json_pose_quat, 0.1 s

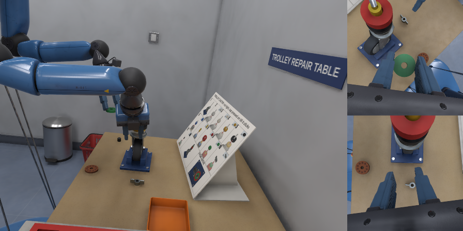R 485 -117 171, 10 47 -88, 99 -2 11, 35. L 413 23 218, 25 -52 -82, -90 -43 0, 37. Base. Camera 420 -837 499, 24 91 -33, 97 -22 12
{"right": {"position": [0.485, -0.117, 0.171], "rotation": [0.134, -0.682, -0.687, -0.211], "gripper": 0.035}, "left": {"position": [0.413, 0.023, 0.218], "rotation": [0.161, 0.805, -0.511, 0.255], "gripper": 0.037}, "base": [0.000, 0.000, 0.000]}

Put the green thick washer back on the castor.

{"right": {"position": [0.489, -0.123, 0.149], "rotation": [0.113, -0.591, -0.779, -0.177]}, "left": {"position": [0.433, 0.012, 0.256], "rotation": [0.161, 0.805, -0.512, 0.255], "gripper": 0.000}}
